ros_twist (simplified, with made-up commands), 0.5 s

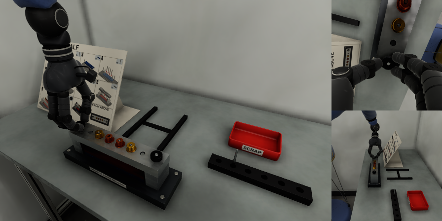R 583 6 126, -1 0 -100, -98 -18 1, 16, tips 0 -20 176, 15 19 177, -15 19 177. Base. Camera 319 -420 435, 74 40 -54, 47 -88 -1

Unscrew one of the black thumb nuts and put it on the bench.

twist: {linear: {x: -0.005, y: 0.004, z: 0.000}, angular: {x: -0.01, y: -0.01, z: 1.82}}
gripper: {position: 0.002}
thumb: {thumb_x: 0.000, thumb_y: 0.000, thumb_z: 0.000}
index: {index_x: 0.000, index_y: 0.000, index_z: 0.000}
middle: {middle_x: 0.000, middle_y: 0.000, middle_z: 0.000}
cmd_vel: {linear: {x: 0.000, y: 0.000}, angular: {z: 0.000}}
